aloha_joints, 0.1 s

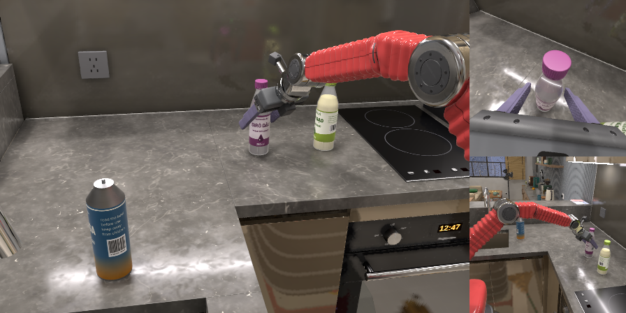R joints -16 44 67 10 24 -14, 868 262 973, 66 26 -71, 37 -93 0, 88. Camera -326 540 1479, 88 -16 -45, -17 -99 1
[-0.278, 0.773, 1.170, 0.177, 0.422, -0.237, 0.69]

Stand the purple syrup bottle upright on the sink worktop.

[-0.279, 0.785, 1.160, 0.176, 0.419, -0.235, 0.69]
